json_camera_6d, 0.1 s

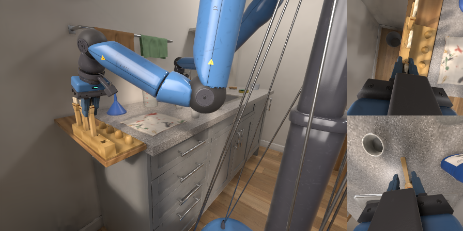R 37 -147 1174, -1 95 30, -84 -18 51, 35. L -284 -14 548, -33 77 54, 67 -22 71, 17. Base. Camera 1199, 1 -95 -31
{"right": {"position": [0.037, -0.147, 1.174], "rotation": [-0.544, 0.246, -0.802, -0.839, -0.176, 0.515], "gripper": 0.035}, "left": {"position": [-0.284, -0.014, 0.548], "rotation": [-0.667, -0.597, 0.445, 0.669, -0.217, 0.711], "gripper": 0.017}, "base": [0.000, 0.000, 0.000]}

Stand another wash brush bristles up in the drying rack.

{"right": {"position": [0.036, -0.147, 1.174], "rotation": [-0.544, 0.246, -0.802, -0.839, -0.176, 0.515], "gripper": 0.035}, "left": {"position": [-0.284, -0.009, 0.550], "rotation": [-0.667, -0.598, 0.445, 0.668, -0.217, 0.712], "gripper": 0.000}, "base": [0.000, 0.000, 0.000]}
